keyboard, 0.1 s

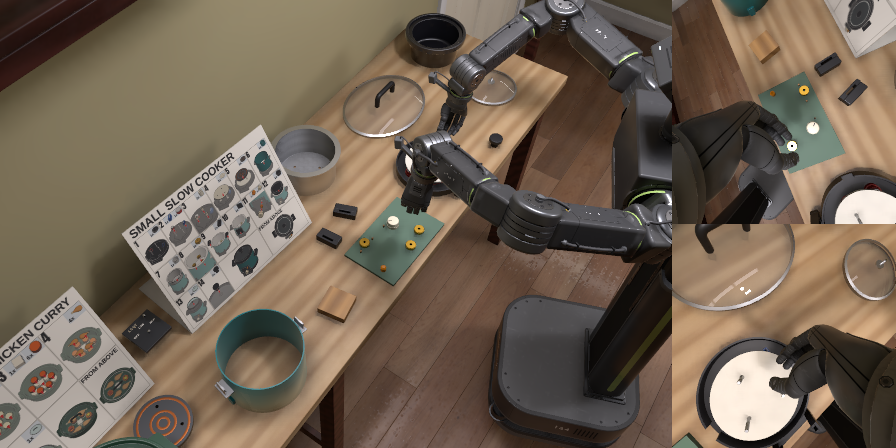R 276 1308 1298, -36 77 -52, 28 62 73, 19, tips 12 23 104, 18 55 105, 4 55 106, -11 55 102, -23 57 92. L 175 1238 1020, 12 81 58, 37 -58 73, 19, tips 13 -23 104, 18 -55 106, 3 -55 106, -10 -56 102, -23 -58 92. Base. Camera 1399, 0 80 60, 100 0 0

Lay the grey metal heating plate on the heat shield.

R> x1 L> x1 B 5 19 -1.0
